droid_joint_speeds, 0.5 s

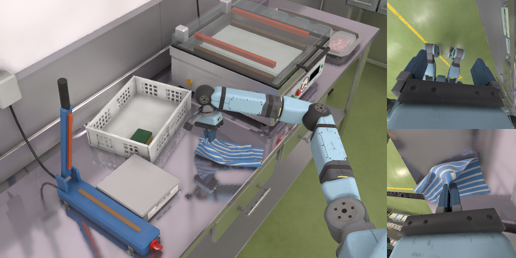R joints 66 101 -60 84 105 -106 -60, 357 -784 945, -11 23 -97, 72 -65 -24, 3. L joints 89 9 -64 86 87 -115 76, 575 -14 1030, 0 0 -100, 0 -100 0, 94. Torso joints 117. Camera 609 420 2071, -11 -74 -66, -99 15 1

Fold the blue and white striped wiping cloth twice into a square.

[0.02, 0.01, 0.03, 0.05, 0.01, 0.00, 0.07, 0.99, 0.00, 0.00, 0.00, 0.00, 0.00, 0.00, 0.00, 0.00, 0.001]
